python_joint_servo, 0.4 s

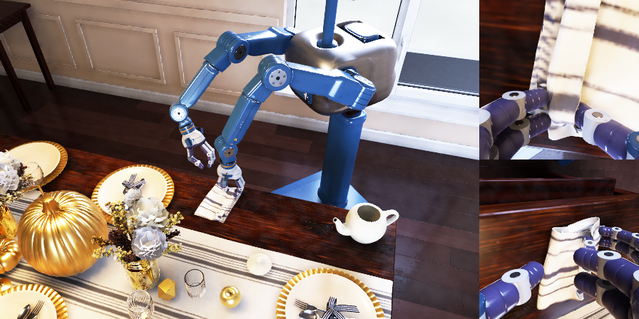R joints 112 -13 61 41 -62 -150, 610 2 104, -19 48 -85, -69 55 46, 24, tips 0 -21 145, 12 20 146, -12 20 146. L joints 118 -18 87 13 -33 143, 550 117 22, -5 3 -100, 74 -67 -6, 15, tips 0 17 146, 12 -17 147, -12 -14 147. Torso joints 704. Camera 1003 1125 1220, -32 -66 -68, -89 46 -2
right.servo_j([1.954, -0.229, 1.066, 0.715, -1.085, -2.614])
right.gripper.move(0.024)
right.move_thumb(0.000, -0.021, 0.145)
right.move_index(0.012, 0.020, 0.146)
right.move_middle(-0.012, 0.020, 0.146)
left.servo_j([2.061, -0.319, 1.515, 0.231, -0.580, 2.492])
left.gripper.move(0.015)
left.move_thumb(0.000, 0.017, 0.146)
left.move_index(0.012, -0.017, 0.147)
left.move_middle(-0.012, -0.014, 0.147)
torso.move(0.704)

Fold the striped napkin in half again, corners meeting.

right.servo_j([1.954, -0.229, 1.066, 0.716, -1.085, -2.614])
right.gripper.move(0.025)
right.move_thumb(0.000, -0.022, 0.146)
left.gripper.move(0.000)
left.move_thumb(0.000, 0.009, 0.146)
left.move_index(0.012, -0.009, 0.147)
left.move_middle(-0.012, -0.005, 0.147)
